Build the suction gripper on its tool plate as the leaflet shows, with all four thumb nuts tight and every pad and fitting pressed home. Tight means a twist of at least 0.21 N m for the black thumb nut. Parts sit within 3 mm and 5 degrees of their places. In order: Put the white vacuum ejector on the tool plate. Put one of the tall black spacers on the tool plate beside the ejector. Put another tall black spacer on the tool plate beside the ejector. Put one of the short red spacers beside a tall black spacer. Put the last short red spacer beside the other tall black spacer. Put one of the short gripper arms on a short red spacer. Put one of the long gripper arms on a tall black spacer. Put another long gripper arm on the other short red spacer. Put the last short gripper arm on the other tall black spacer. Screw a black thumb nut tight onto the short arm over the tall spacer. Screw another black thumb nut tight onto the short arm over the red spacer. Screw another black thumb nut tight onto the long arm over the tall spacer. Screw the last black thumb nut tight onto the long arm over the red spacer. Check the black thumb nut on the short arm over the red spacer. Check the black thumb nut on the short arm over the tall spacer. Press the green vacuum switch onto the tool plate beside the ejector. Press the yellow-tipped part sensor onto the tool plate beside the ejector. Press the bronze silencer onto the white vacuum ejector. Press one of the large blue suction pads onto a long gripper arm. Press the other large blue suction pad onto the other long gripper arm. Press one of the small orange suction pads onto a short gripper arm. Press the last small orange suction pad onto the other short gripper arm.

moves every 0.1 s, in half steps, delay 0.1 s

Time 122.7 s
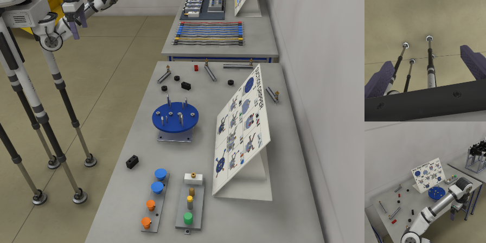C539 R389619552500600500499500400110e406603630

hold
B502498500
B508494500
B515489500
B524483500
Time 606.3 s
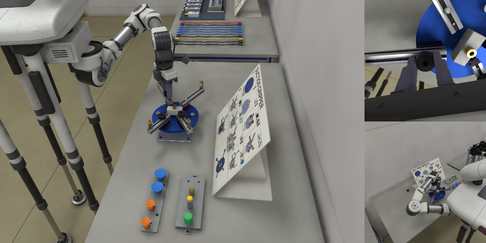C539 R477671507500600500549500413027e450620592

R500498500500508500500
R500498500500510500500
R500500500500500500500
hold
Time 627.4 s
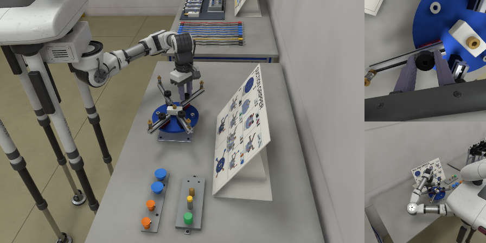C539 R496673504500600500429500429029e467646583

hold
hold
hold
hold
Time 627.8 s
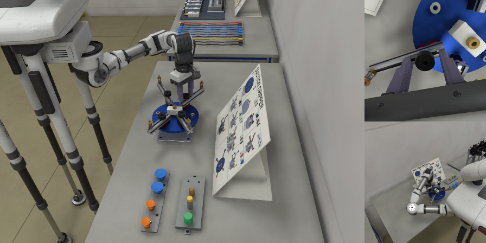C539 R496673504501600500429500429045e467646583

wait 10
R500500500500490500500
R500500500500466500500
R500500500500446500500
R500500500500436500500
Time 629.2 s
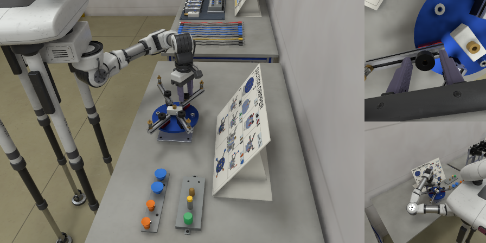C539 R496673504501600500446500416045e466645584

R500500500500434500500
R500500500500436500500
R500500500500436500500
R500500500500436500500
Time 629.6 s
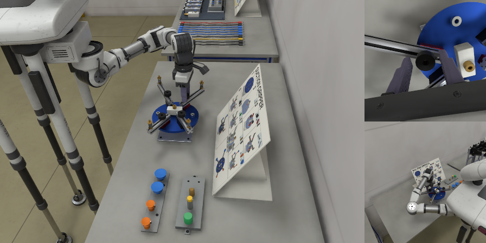C539 R496673504501600500483501401045e465642585

R500500500500436500500
R500500500500436500500
R500500500500434500500
R500500500500434500500
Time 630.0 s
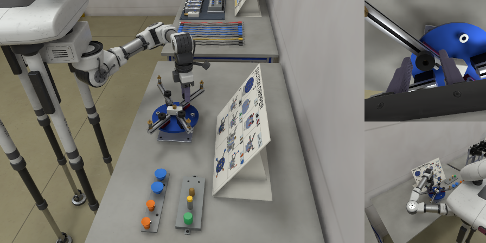C539 R496673504500600501529501404045e464638585

R500500500500436500500
R500500500498436500500
R500500500500436498500
R500500500500436498500
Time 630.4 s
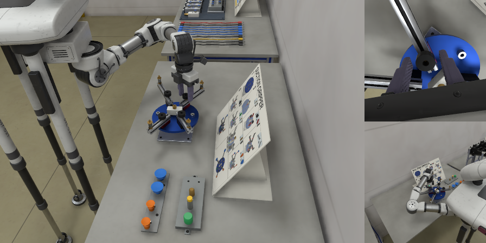C539 R496673504500600500569500428045e463634586

R500500500500436500500
R500500500498434500500
R500500500500434500500
R500498500500436500500
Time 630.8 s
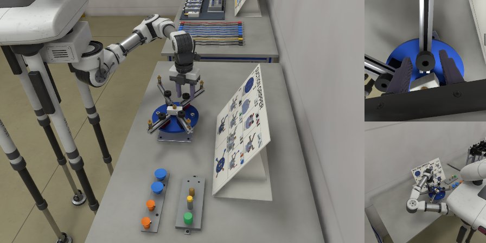C539 R496673504500600501596500473045e461628586

R500498500500436500500
R500500500500436500500
R500502500500436500500
R500500500500436500500
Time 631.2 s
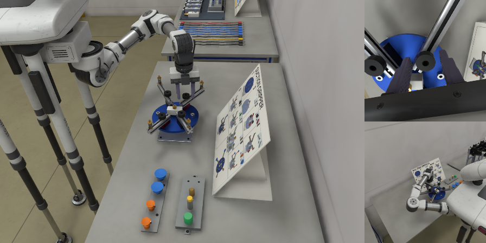C539 R496673504500600501599500513045e459625586

R500500500500436500500
R500500500500436500500
R500500500500434500500
R500498500500444498500
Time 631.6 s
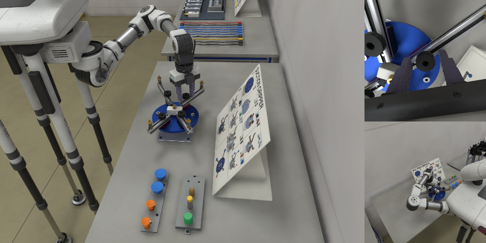C539 R496673504499600501583500556045e458619586

R500500500500470498500
R498500500500490500500
hold
hold
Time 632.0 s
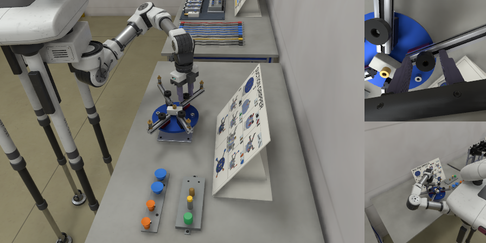C539 R495673504500600501570500571045e456616585

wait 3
R500500500500500500493
hold
hold
R500500500500502500504
R500500500500502500504
R500500500500500500504
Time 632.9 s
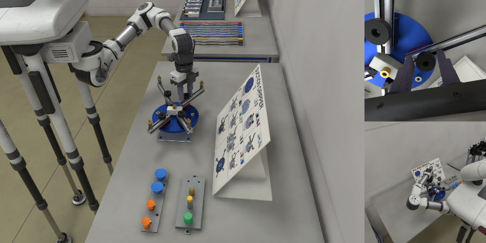C539 R495673504500600501571500571038e456616585

R500500500500500500504
R500500500500500500504
R500500500500500500504
hold
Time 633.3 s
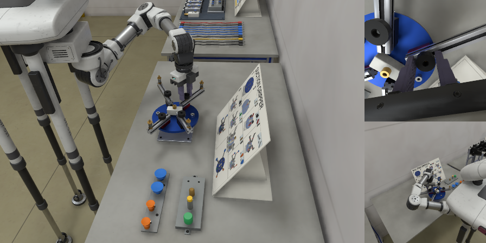C539 R495673504500600501571500571032e456616585

R500500500500500500504
R500500498500500500504
hold
hold
R500500500
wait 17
R500500500500512500500
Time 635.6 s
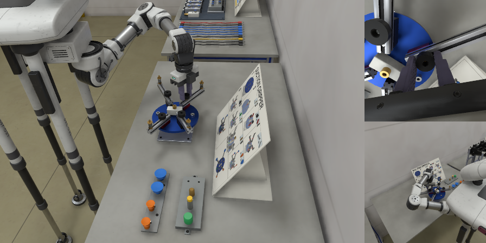C539 R496673504500600501571500571029e456616585

R500500500500542500500
R500500500500570500500
R500500500500582500500
R500500500500584500500
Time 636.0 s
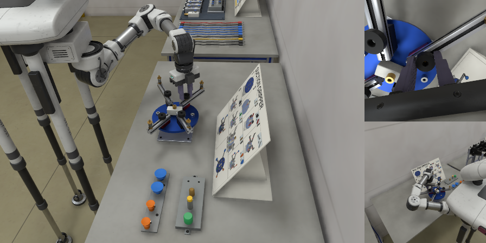C539 R496673504500600501587500550029e457619586

R500500498500584500500
R500500500500584500500
R500500500500584500500
R500500500500584502500
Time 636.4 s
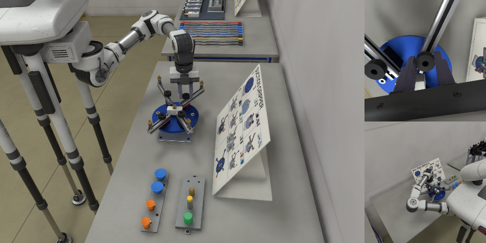C539 R496673504500600501600500492029e460626586

R500500500500584502500
R500500498500582500500
R500500500500582500500
R500500500500584500500
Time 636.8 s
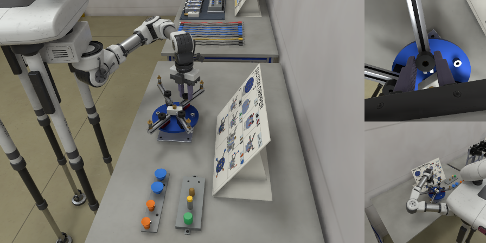C539 R496673504501600501578500437029e462632586

R500500500500584500500
R500500500500584500500
R500500500500584500500
R500500500500584500500
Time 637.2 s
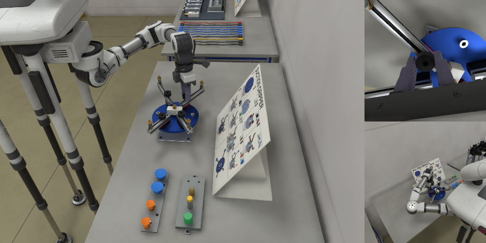C539 R496673504501600500529500404029e464637586

R500500500500582500500
R500500500500582500500
R500500500502584500500
R500500500502584500500
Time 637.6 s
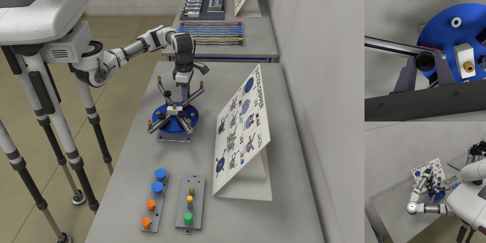C539 R496673504501600500463500407029e466643584

R500500500500572500500
R500500500500540500500
hold
R500500500500502500500
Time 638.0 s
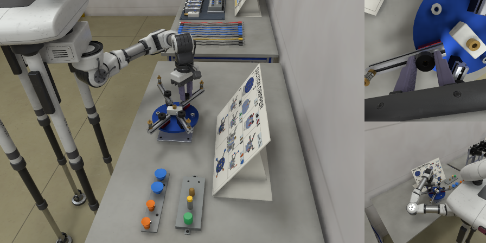C539 R496673504501600500430500429029e466645584

hold
hold
R500500500500500500516
hold
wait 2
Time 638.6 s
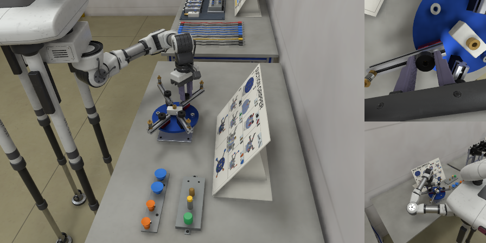C539 R496673504501600500429500429029e466645584

hold
hold
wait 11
R500500500500490500500
R500500500500466500500
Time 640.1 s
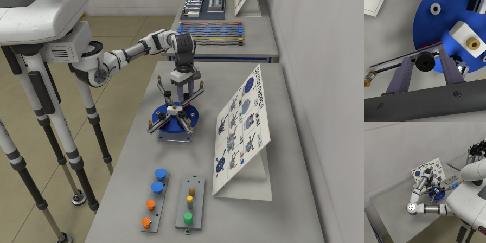C539 R496673504501600500430500429045e466645584

R500500500500446500500
R500500500500436500500
R499500502500436500500
R498500500500436500500
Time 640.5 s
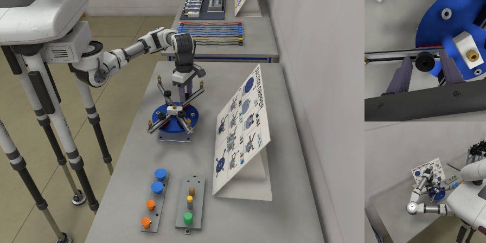C539 R496673504501600500461500408045e465642585

R500500500500436500500
R500500500500434500500
R500500500500434500500
R500500500500436500500
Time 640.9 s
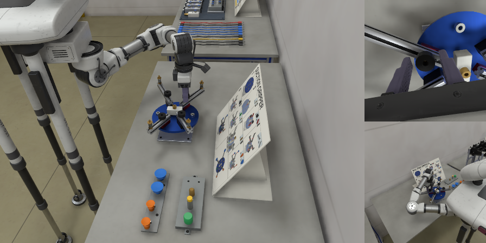C539 R496673504501600500501500400045e464639585

R500498502500436500500
R500500500500436500500
R500500500500436500500
R500500500500436500500
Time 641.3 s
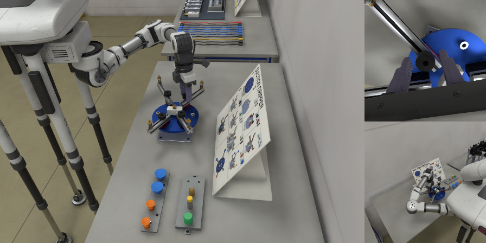C539 R496673504501600501551501414045e463634586

R500500500498434499500
R500500500500434498500
R500500500500436500500
R500500500500436500500
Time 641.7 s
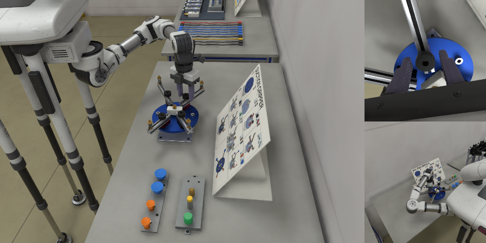C539 R496673504501600501584500446045e461629586

R500500500500436500500
R500500500500436500500
R500500500500436500500
R500500500498436500500
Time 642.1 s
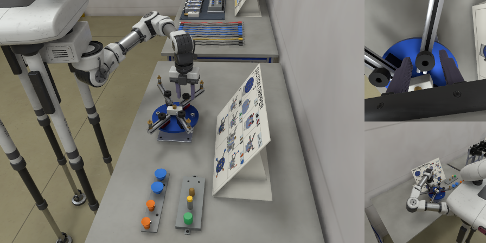C539 R496673504500600501599500483045e460626586

R500498500500436500500
R500498500500434500500
R500500500500434500500
R500500500500436500500
